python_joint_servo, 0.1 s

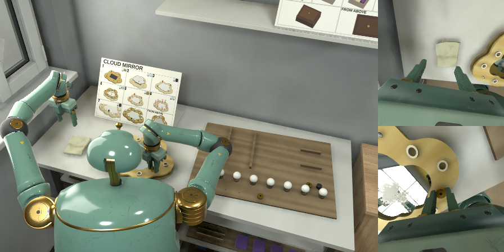R joints 109 32 -69 123 -134 138 83, 452 -108 54, -1 0 -100, -68 -74 0, 24. L joints 147 28 -125 61 -91 111 -39, 674 269 141, 0 -1 -100, -46 -89 0, 70. Torso joints 104. Base. Camera -585 -162 1163, 76 -7 -65, -7 -100 2
right.servo_j([1.896, 0.553, -1.201, 2.154, -2.337, 2.406, 1.442])
right.gripper.move(0.024)
left.servo_j([2.565, 0.484, -2.185, 1.066, -1.592, 1.932, -0.688])
left.gripper.move(0.070)
torso.move(0.104)
base.move(0.000, 0.000, 0.000)

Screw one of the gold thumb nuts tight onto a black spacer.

right.servo_j([1.897, 0.554, -1.204, 2.155, -2.339, 2.400, 1.878])
right.gripper.move(0.020)
left.servo_j([2.567, 0.484, -2.185, 1.064, -1.592, 1.934, -0.690])
